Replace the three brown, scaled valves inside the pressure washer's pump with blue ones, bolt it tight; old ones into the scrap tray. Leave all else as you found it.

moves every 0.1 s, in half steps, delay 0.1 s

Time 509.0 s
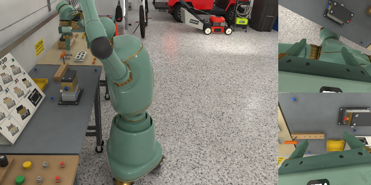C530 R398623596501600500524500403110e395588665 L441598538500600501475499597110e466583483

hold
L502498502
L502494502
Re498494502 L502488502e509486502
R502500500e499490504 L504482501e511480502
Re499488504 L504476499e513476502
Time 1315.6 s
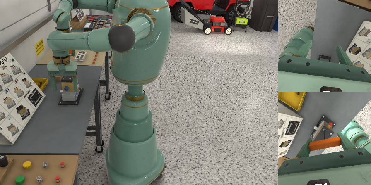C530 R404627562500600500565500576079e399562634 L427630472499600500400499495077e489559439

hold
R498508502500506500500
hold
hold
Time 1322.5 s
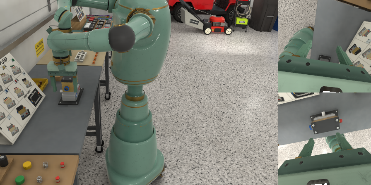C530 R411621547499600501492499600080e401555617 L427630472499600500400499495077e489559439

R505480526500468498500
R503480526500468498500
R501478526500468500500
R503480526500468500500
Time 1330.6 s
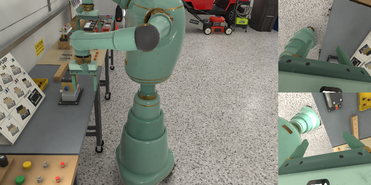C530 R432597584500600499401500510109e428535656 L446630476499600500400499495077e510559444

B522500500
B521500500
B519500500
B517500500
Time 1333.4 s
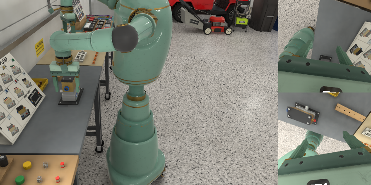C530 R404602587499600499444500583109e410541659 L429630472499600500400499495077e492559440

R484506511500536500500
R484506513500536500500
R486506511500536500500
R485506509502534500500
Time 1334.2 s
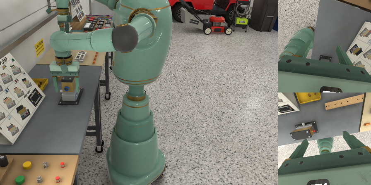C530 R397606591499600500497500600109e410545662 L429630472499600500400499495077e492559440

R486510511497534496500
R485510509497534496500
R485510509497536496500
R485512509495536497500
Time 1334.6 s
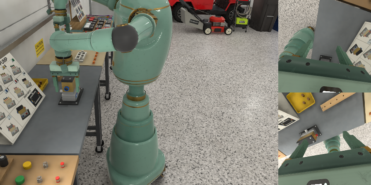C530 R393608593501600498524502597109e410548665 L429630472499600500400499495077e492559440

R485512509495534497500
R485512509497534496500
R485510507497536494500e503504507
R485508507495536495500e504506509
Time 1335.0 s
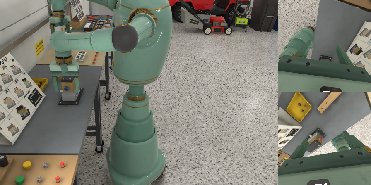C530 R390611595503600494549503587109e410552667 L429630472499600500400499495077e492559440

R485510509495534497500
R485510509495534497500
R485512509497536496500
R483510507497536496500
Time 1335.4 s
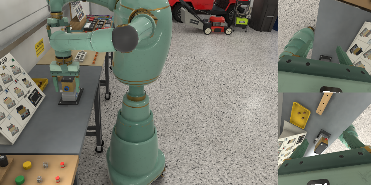C530 R386613597505599490571504570109e411554669 L429630472499600500400499495077e492560440

R483510507495536497500
R485510509495534497500
R486510511497534496500
R485510509497536496500
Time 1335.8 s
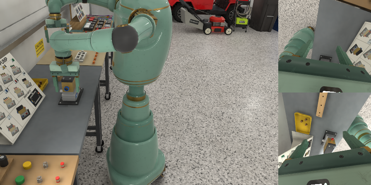C530 R383616599504599486587503549109e412557672 L429630472499600500400499495077e492560440

R485510507495536497500
R485510509495534497500
R484510511495534497500
R485508509497532496500
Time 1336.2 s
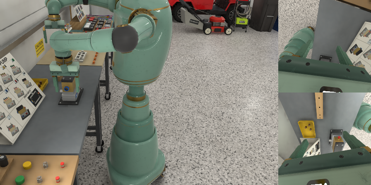C530 R379618601503598482597502523109e413560674 L429630472499600500400499495077e492560440

R489506506497522496500
R493504503498514498500
hold
R500500500500502500500
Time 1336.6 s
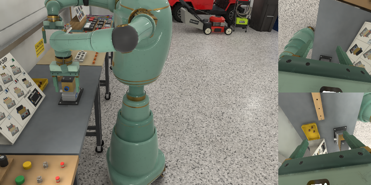C530 R377620602502598480600500508109e414562675 L429630472499600500400499495077e492560440

R502500500
hold
R500500502
R496498513502498500500
R493498526504498501500
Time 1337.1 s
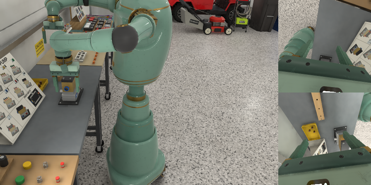C530 R377620602502598480600500507109e414563675 L429630472499600500400499495077e492560440

R485498548506496501500
R477500570508492500500
R474498580509492502500
R475498582509492502500
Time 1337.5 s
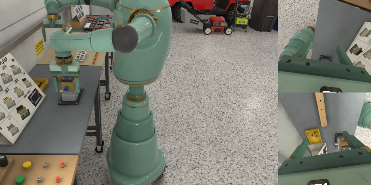C530 R372620614502599485599500512109e416561679 L429630472499600500400499495077e492560440

R472498581511492502500
R472498581513492502500
R472498581511492502500e513486514
R472498581511492502500
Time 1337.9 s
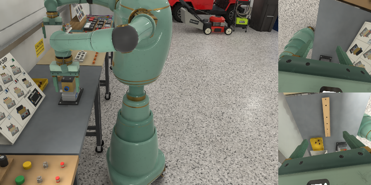C530 R367619632501600493598500518109e420560684 L429630472499600500400499495077e492560440

R472498577511492502500
R475500570511492502500
R479500553509494502500
R486502533
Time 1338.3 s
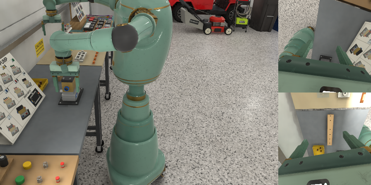C530 R361619648500600500597500524109e422558686 L429630472499600500400499495077e491559440

R495500515
R499500504
hold
hold
hold
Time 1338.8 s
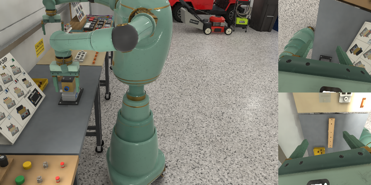C530 R359620651500600501597500524109e423558686 L429630472499600500400499495077e491559440

hold
hold
R500498498
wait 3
R510500512500502500460
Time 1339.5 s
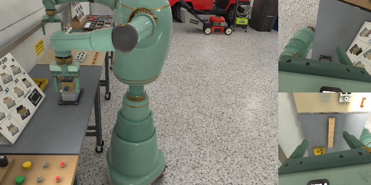C530 R359619651500600501597500524109e422558686 L429630472499600500400499495077e491559440

R521500527500504500460
R538500548500506500460
R553500565500508500460
R561498576500510500460
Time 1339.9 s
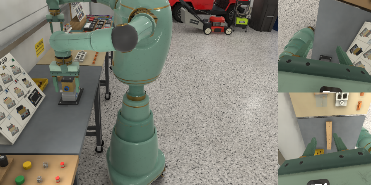C530 R365620659500600501598500521038e427559691 L429630472499600500400499495077e491559440

R562498580502512500471
R562500582502512500500
R562500582500512498500
R562498580500512498500
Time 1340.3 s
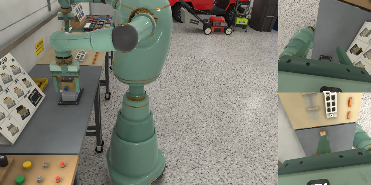C530 R379619676499600501599501512000e444562702 L429630472499600500400499495077e492559440

R560498578500512500500
R562500578500512500500e575528522
R564502580502512498500e574530516
R567504573502510498500e574526513
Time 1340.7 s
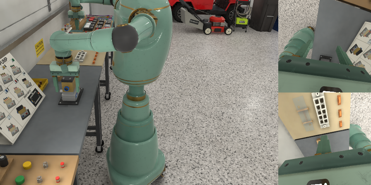C530 R392620693499600501600501503000e461567709 L429630472499600500400499495077e492559440

R569504564500510500500e575520508
R577510555500512500500e578520504
R582514548502512498500e581520499
R587520539502510498500
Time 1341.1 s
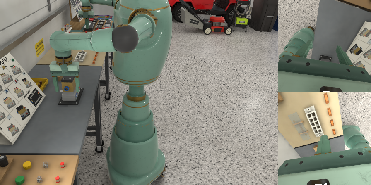C530 R408621707499600501600501495000e479573710 L429630472499600500400499495077e492560440

R588522532500510500500
R589522530500512500500
R591522530500512498500e585518476
R591524532500510498500
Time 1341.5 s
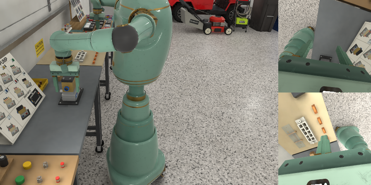C530 R428626714499600501599501486000e498576708 L429630472499600500400499495077e492560440

R591524530500510500500
R591524532500510500500
R589524530500510498500
R576520526502510498500
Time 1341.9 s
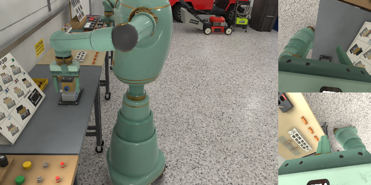C530 R448632721499600501598501479000e516579701 L429630472499600500400499495077e491559440

R561516521502508500500e541482478
R552516519500506500500e532430488
R552528519500506500500e516386497
R557542520500510500500e502394500
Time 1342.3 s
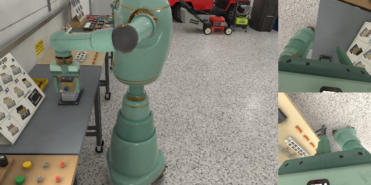C530 R461636726500600501596500473000e526572695 L429630472499600500400499495077e492560440

R550558517500510500500e490438502
R535570514500508500500e481474510
R520582508500506500500e469496520
R511592504500506500500e459508528
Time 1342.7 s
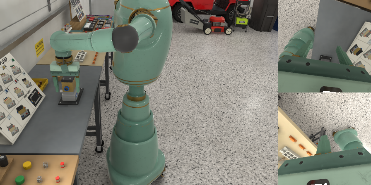C530 R471650729500600501594500467000e524557696 L429630472499600500400499495077e492560440

R507598503500508500500e460530528
R505600505502508502500
R505600505502506502500
R504600501500506500500
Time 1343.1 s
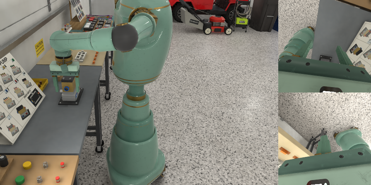C530 R473672730500600501592500462000e516564702 L429630472499600500400499495077e491559440

R502594500500506500500e480574500
R502586502502506500500e503596481
R504568499502504500500e518596466
R504546497e516572468
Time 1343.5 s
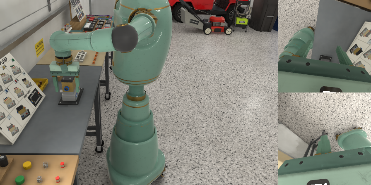C530 R473693730500600501591500458000e513582701 L429630472499600500400499495077e492559440

R502524498500502500500e507540482
Re503514493
hold
hold
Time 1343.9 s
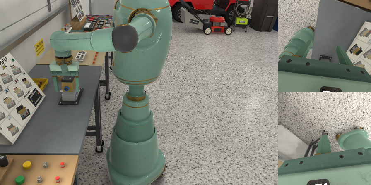C530 R473697730500600501590500457000e514592697 L429630472499600500400499495077e492559440

R502498500500496500500
R504494501498488498500
R507486503496480499500
R509482504494472499500
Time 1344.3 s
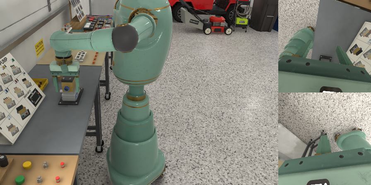C530 R474696730501600500593499462000e514591698 L429630472499600500400499495077e492559440

R509480504492466500500
R511480504492466500500
R511480506491466498500
R509480506491464498500
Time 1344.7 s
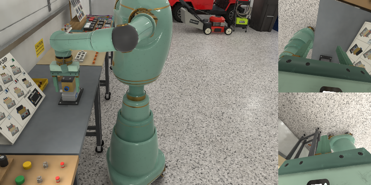C530 R476692731502600494599497486000e514587700 L429630472499600500400499495077e492559440

R511480506492464500500
R513480506492466500500
R513478506491466498500
R513478506491466498500
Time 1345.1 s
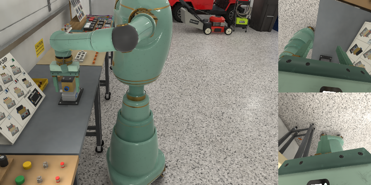C530 R479688732505599489599496514000e512583702 L429630472499600500400499495077e491559440

R513480506491466498500e495488505
R513482506494464499500
R513482506494464499500
R513480506491466498500
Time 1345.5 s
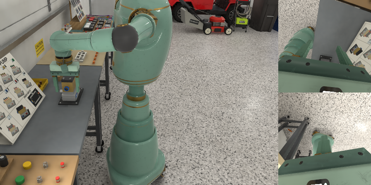C530 R482683733510598486591496540000e511579703 L429630472499600500400499495077e492560440

R514478508491466498500
R514478508491464498500
R513480506491466498500
R515480505493466495500
